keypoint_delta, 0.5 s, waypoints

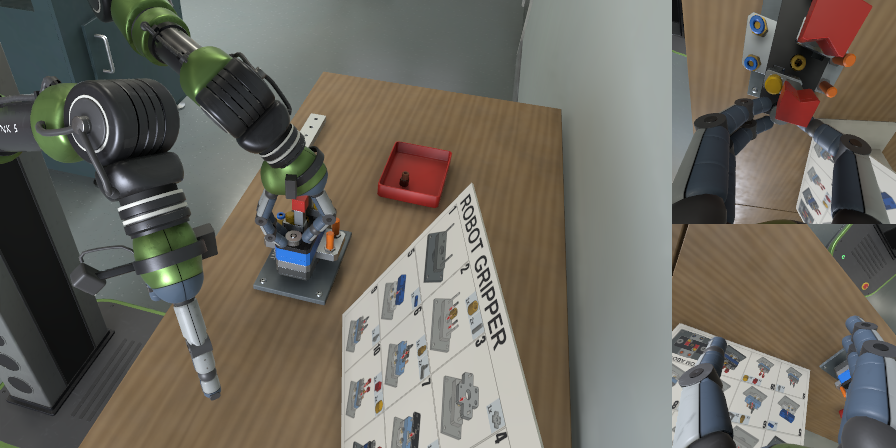R -147 500 386, 0 100 0, -50 0 87, 126, tips 0 -75 145, 12 74 147, -12 74 147. L -44 583 633, 0 100 0, 100 0 -5, 21, tips 0 18 143, 12 -22 146, -12 -18 145. Base. Camera 692, 2 66 75, 100 -3 0

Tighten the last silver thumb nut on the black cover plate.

R500500500t500500500i500499501m500499501 L500500502494500512506500488t500499500i500500500m500499499 B500500500
